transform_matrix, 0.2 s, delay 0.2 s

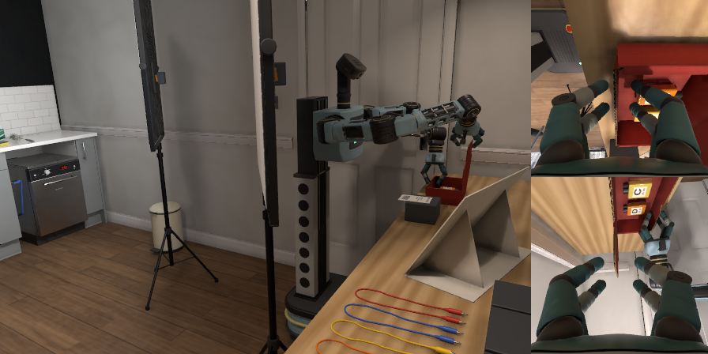R 579 -19 1095, -2 74 -68, -100 3 6, 39, tips 19 -28 131, 19 27 131, -19 28 131, -19 -28 131. L 444 130 874, 3 -26 -97, 100 -1 4, 29, tips 19 23 132, 19 -22 131, -19 -22 131, -19 23 131. Base. Camera 710 -1806 1392, -50 83 -25, 86 51 -4
right matrix: -0.065 -0.998 -0.024 0.579 -0.676 0.026 0.737 -0.019 -0.734 0.064 -0.676 1.095; gripper: 0.039; thumb: 0.019 -0.028 0.131; index: 0.019 0.027 0.131; middle: -0.019 0.028 0.131; ring: -0.019 -0.028 0.131
left matrix: 0.018 0.999 0.034 0.444 0.966 -0.009 -0.257 0.130 -0.256 0.037 -0.966 0.874; gripper: 0.029; thumb: 0.019 0.023 0.132; index: 0.019 -0.022 0.131; middle: -0.019 -0.022 0.131; ring: -0.019 0.023 0.131
base: 0.000 0.000 0.000

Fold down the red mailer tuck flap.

right matrix: -0.047 -0.999 -0.019 0.586 -0.670 0.017 0.742 -0.017 -0.741 0.048 -0.670 1.092
left matrix: 0.019 0.999 0.035 0.443 0.966 -0.009 -0.259 0.130 -0.258 0.039 -0.965 0.871; middle: -0.019 -0.023 0.131; ring: -0.019 0.023 0.132
